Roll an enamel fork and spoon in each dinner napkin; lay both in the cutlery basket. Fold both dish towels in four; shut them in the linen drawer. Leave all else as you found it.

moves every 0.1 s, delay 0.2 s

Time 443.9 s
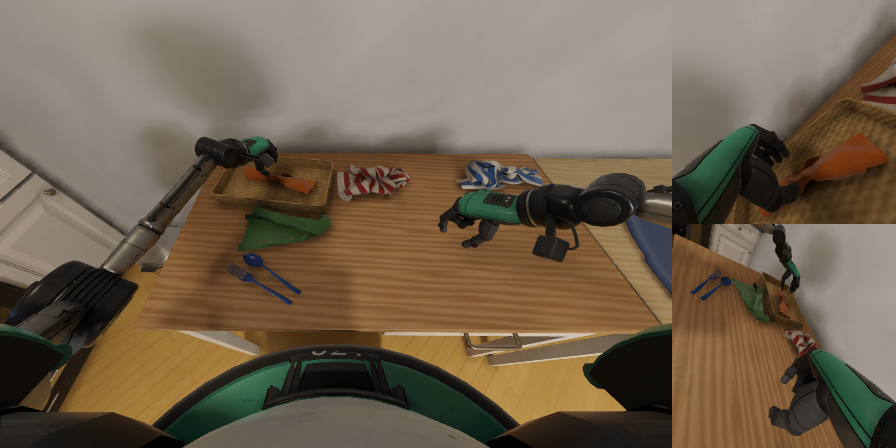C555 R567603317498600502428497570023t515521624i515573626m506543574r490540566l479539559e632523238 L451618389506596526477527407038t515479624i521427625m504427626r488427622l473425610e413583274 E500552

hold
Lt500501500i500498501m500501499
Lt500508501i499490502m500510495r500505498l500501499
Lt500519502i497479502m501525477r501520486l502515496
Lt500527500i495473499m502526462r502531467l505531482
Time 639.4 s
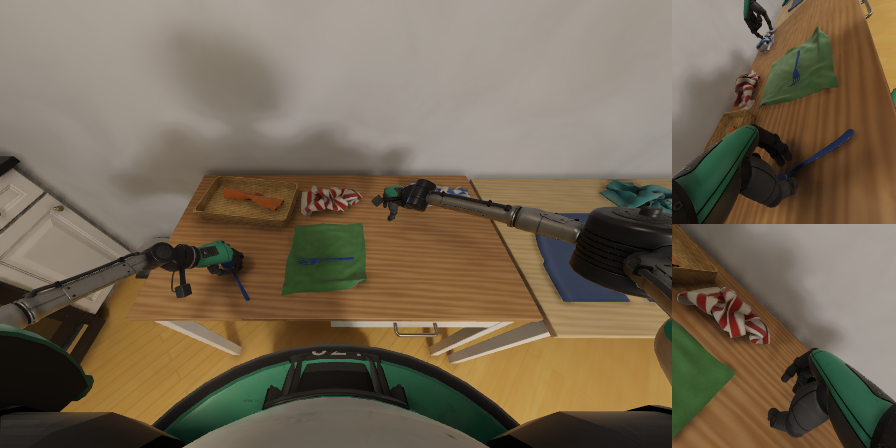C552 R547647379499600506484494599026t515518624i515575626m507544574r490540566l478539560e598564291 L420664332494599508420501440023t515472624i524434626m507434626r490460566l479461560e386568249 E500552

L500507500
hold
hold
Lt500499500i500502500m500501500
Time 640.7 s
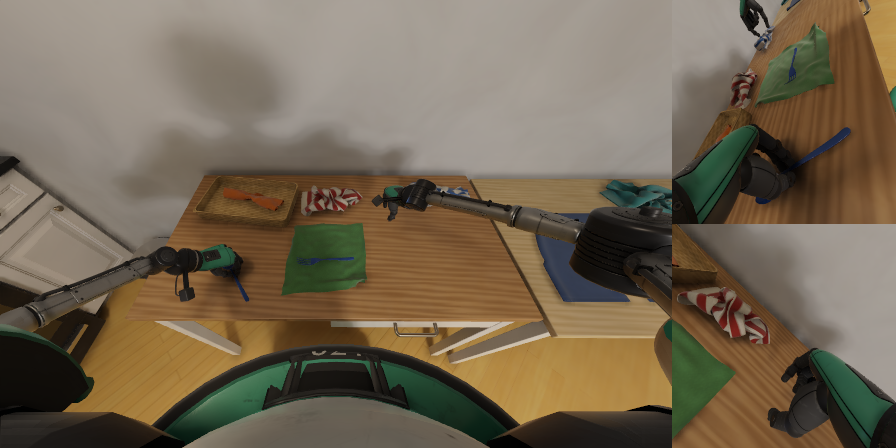C552 R547647379499600506484494599026t515518624i515575626m507544574r490540566l478539560e598564291 L420668332494599508420501440004t515464625i524446627m507445626r490460566l479461560e387571250 E500552

Lt501487495i498505498m499504497r500500497
Lm499505497l501500497
Li499506498m500506497r500500497l501499497
Lr500500497
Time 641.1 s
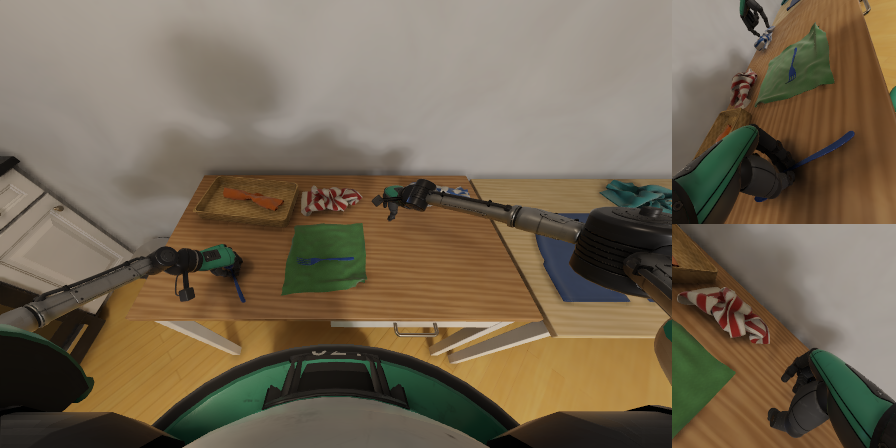C552 R547647379499600506484494599026t515518624i515575626m507544574r490540566l478539560e598564291 L420668332494599508420501440000t515461624i524449625m506447625r490460564l479461558e387571249 E500552

Li499505498r500500497l500500498
Lt501495498m500502499r500500497l500500498
L501499500501498499500l500500498
L503498500501495498500r500499497l500499498
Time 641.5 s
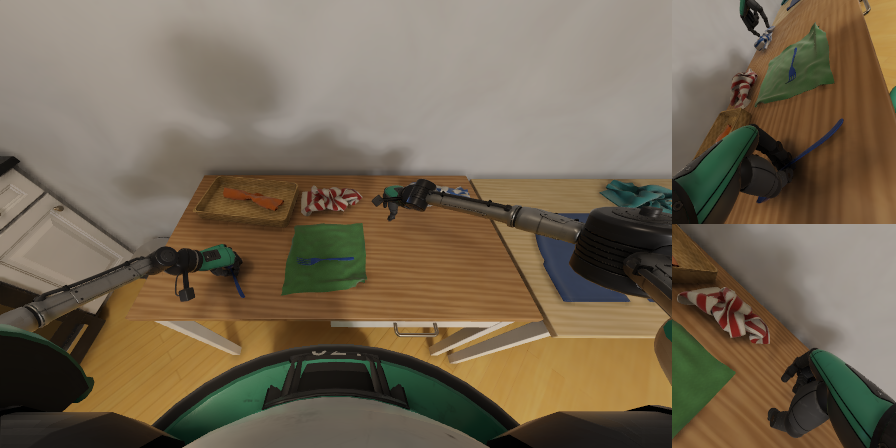C552 R547647379499600506484494599026t515518624i515575626m507544574r490540566l478539560e598564291 L420668332494599508420501440000t515458623i524450625m506450624r490460561l479460555e387571249 E500552

L505497501500491498500l500499498
L508495501499489499500
L509494502499487499500r499499498l500499498
L510494501499487499500t500496499i499503499
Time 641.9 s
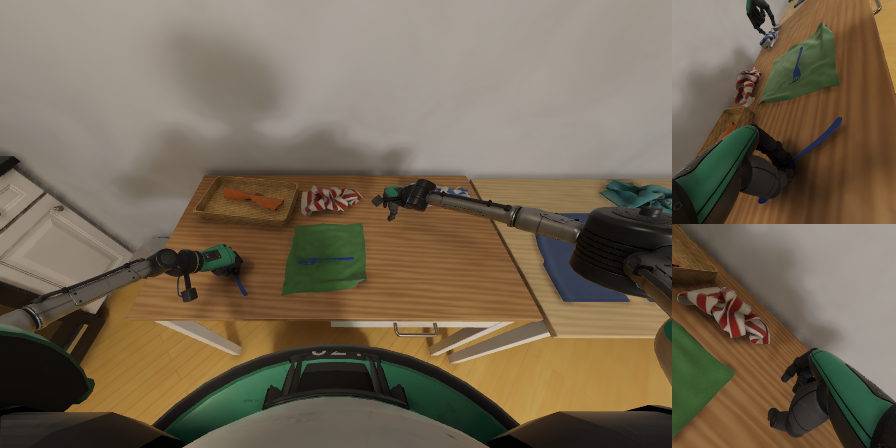C552 R547647379499600506484494599026t515518624i515575626m507544574r490540566l478539560e598564291 L421667332496600509424502435000t515458623i524450625m507450624r491459558l479459553e386570249 E500552

L510495501499487499500t500499500i499501500m499500500r499499500l500499500
L511497501499486499500r500499502l500500502
L512499501499486498500r500500502l501501502
L512500501499486498500r500500502
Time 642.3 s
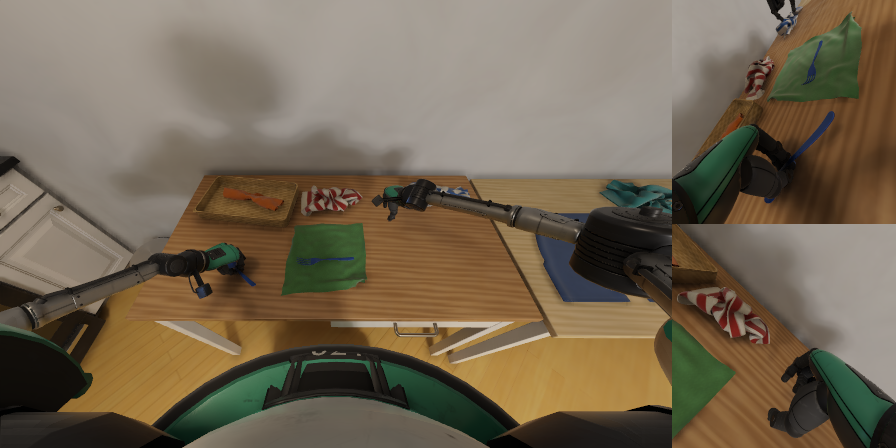C552 R547647379499600506484494599026t515518624i515575626m507544574r490540566l478539560e598564291 L425665332496600506437502422000t515459623i524450625m506449624r490458556l478458551e385568249 E500552

L512500502499487499500l501501501
L513499503500487499500
L513499502500488499500
L513499501500488499500t501497499i500502499
